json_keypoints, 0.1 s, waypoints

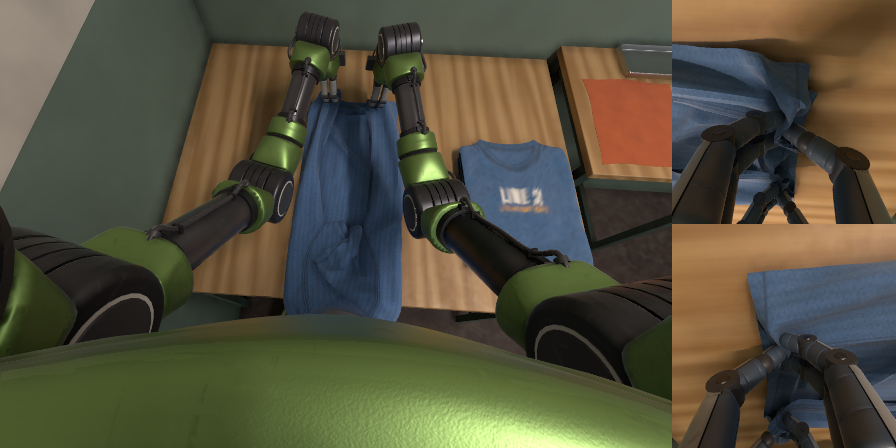R 715 -61 45, -4 9 -100, -100 -5 3, 0, tips 0 -6 146, 12 4 147, -12 4 147. L 721 59 48, -5 -8 -100, 100 -6 -5, 0, tips 0 7 142, 12 -7 144, -12 -6 145. Base. Camera 90 4 727, 34 3 -94, 7 -100 0
{"right": {"points": [719.3, -71.0, 164.8, 724.7, -60.2, 45.0, 704.7, -61.2, 45.7], "thumb": [0.0, -5.7, 145.6], "index": [11.5, 4.1, 146.9], "middle": [-11.5, 4.3, 146.9]}, "left": {"points": [727.0, 69.2, 167.3, 730.7, 58.6, 47.4, 710.8, 59.8, 48.4], "thumb": [0.0, 6.7, 142.3], "index": [11.5, -6.8, 144.2], "middle": [-11.5, -6.4, 144.6]}, "base": [0.0, 0.0, 0.000]}

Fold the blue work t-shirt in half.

{"right": {"points": [724.9, -70.7, 151.2, 729.9, -60.2, 31.4, 709.9, -61.3, 32.1], "thumb": [0.0, 21.2, 129.3], "index": [11.5, -17.7, 135.4], "middle": [-11.5, -17.3, 135.4]}, "left": {"points": [732.1, 68.9, 154.1, 735.6, 58.0, 34.2, 715.7, 59.1, 35.2], "thumb": [0.0, -10.5, 132.0], "index": [11.5, 6.8, 137.6], "middle": [-11.5, 8.3, 137.6]}, "base": [-0.4, -0.2, 0.000]}
